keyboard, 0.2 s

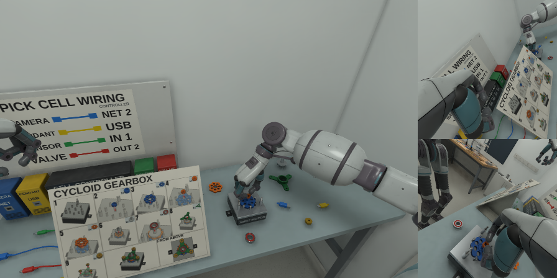R 142 607 529, 0 100 0, -89 0 -46, 2, tips 24 40 134, 28 71 137, 9 56 79. L -448 323 356, 0 100 0, -41 0 -91, 8, tips 24 -38 133, 26 -79 136, 9 -54 93. Base. Camera 1551, 0 56 83, 100 0 0

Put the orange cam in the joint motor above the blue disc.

R> f1 x2
